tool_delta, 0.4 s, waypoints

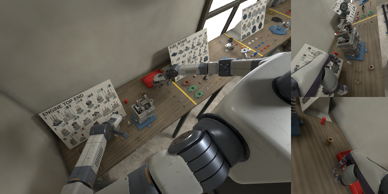R 93 922 693, 0 100 0, -97 0 26, 11, tips 15 28 124, 15 66 125, 6 43 75, -10 40 66, -21 39 60. L -152 781 296, 0 100 0, -22 0 -98, 81, tips 15 2 124, 24 -95 125, 6 -95 125, -10 -40 66, -22 -39 59. Base. Camera 950, 0 84 54, 100 0 0

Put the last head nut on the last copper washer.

R501499511500500500501i500500500m500500500r500500500l500500500 L500500500500500500501t500500500m500500500r500500499l501501500 B500500500
